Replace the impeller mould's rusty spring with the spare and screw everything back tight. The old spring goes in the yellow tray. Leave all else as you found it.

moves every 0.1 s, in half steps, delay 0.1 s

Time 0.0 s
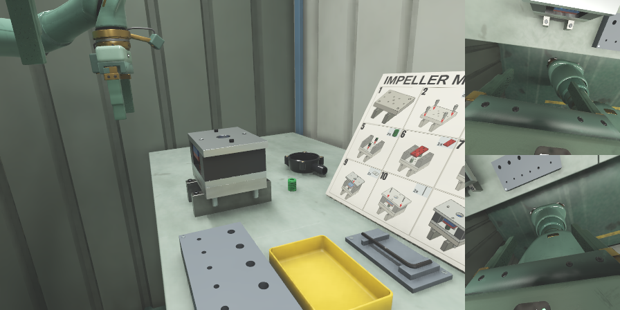C516 R454493311500600500521500402110e485440245 L443516397500600500521500402110e379470430

hold
E490499
E466497
E433495
E402493
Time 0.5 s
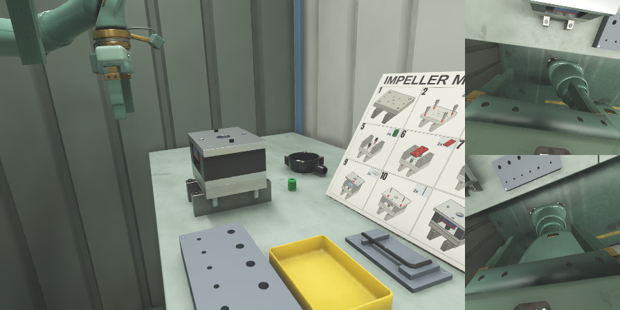C516 R454493311500600500521500402110e485440245 L443516397500600500521500402110e379470430

E383491
E380491
E394492
E423494
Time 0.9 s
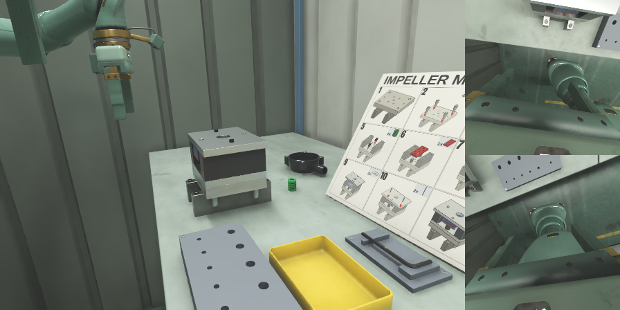C516 R454493310500600500521500402110e485440245 L443516397500600500521500402110e379470430

hold
hold
hold
hold
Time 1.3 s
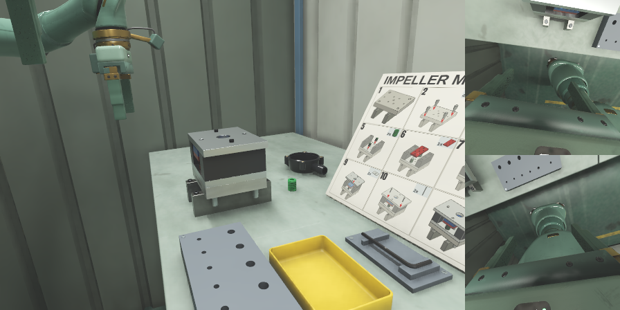C516 R454493310500600500521500402110e485440245 L443516397500600500521500402110e379470430

hold
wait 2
R510502494503496497500
R523504491504494491500
R532506486505492487500
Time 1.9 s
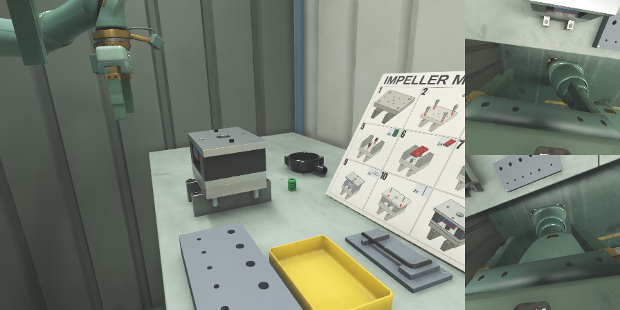C516 R456493309503600502523501403110e486440243 L443516397500600500521500402110e379470430

R538506486507488485500
R543506483508486483500 L498498500
R549506480508486481500
R554506479511484480500
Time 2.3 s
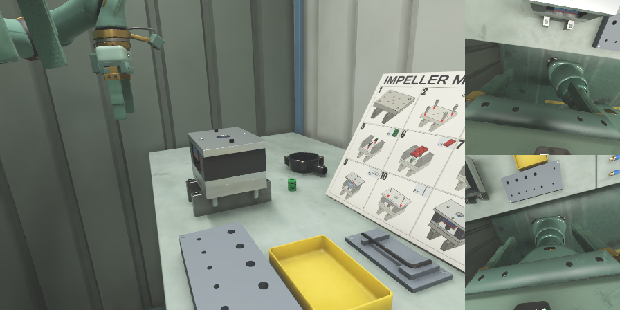C516 R464495307513599507532503405110e486439237 L443516397500600500521500402110e379470430

R556506479511482478500
R558508478511482476500
R558508476511482476500
R558506476511484476500
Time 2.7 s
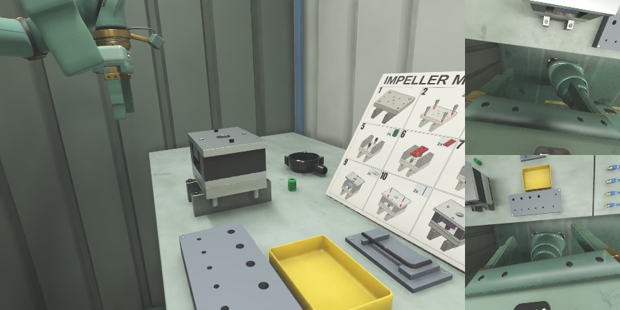C516 R477497302528594518545504411110e486440225 L443516397500600500521500402110e379470430

R558504478511484478500
R554504479511484480500
R549506480509486479500
R543504481508486481500
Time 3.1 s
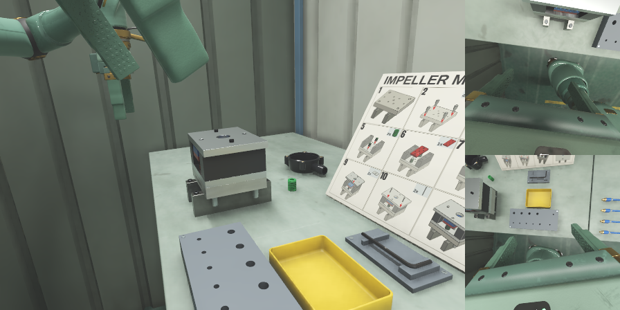C516 R491498297541586531558502418110e484445209 L443516397500600500521500402110e379470430

R538502484508488483500
R532502486507490487500
R525502489505492489500
R513500495
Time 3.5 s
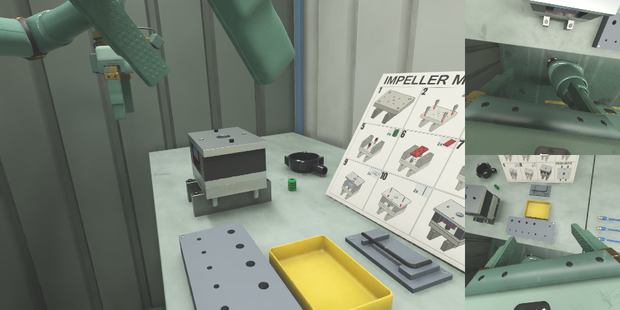C516 R497499294546580539564500423110e483449202 L443516397500600500521500402110e379470430

hold
hold
hold
B503504501
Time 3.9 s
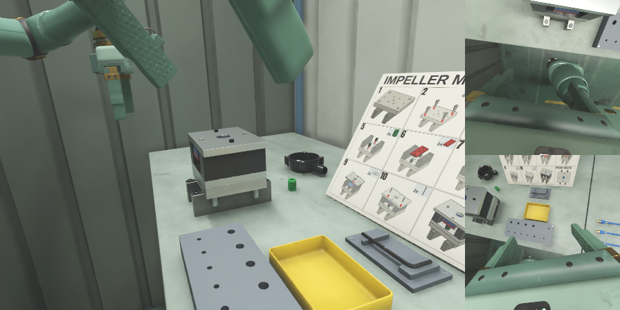C516 R499499293547579539565499424110e482450200 L443516397500600500521500402110e379470430

B507512503
B512520506
R501500506500500500500 B516527508
B520533509
